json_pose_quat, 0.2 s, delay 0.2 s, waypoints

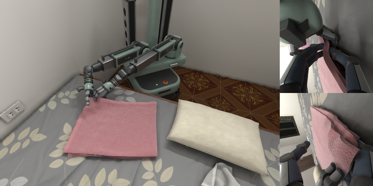R 424 -683 59, 86 -20 -47, -45 11 -88, 86, tips 0 -52 146, 12 51 147, -12 51 147. L 383 -631 57, 24 -88 -41, -10 39 -91, 6, tips 0 12 144, 12 -11 145, -12 -11 146. Camera 1068 -612 775, -63 28 -73, 39 92 1
{"right": {"position": [0.424, -0.683, 0.059], "rotation": [0.322, -0.533, 0.671, -0.403], "gripper": 0.086, "thumb": [0.000, -0.052, 0.146], "index": [0.012, 0.051, 0.147], "middle": [-0.012, 0.051, 0.147]}, "left": {"position": [0.383, -0.631, 0.057], "rotation": [0.073, -0.109, 0.832, -0.539], "gripper": 0.006, "thumb": [0.000, 0.012, 0.144], "index": [0.012, -0.011, 0.145], "middle": [-0.012, -0.011, 0.146]}}

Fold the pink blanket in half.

{"right": {"position": [0.425, -0.682, 0.058], "thumb": [0.000, -0.051, 0.146], "index": [0.012, 0.052, 0.146], "middle": [-0.012, 0.052, 0.147]}, "left": {"position": [0.382, -0.629, 0.052], "rotation": [0.070, -0.108, 0.832, -0.540], "gripper": 0.000, "thumb": [0.000, -0.012, 0.131], "index": [0.012, 0.007, 0.137], "middle": [-0.012, 0.009, 0.136]}}
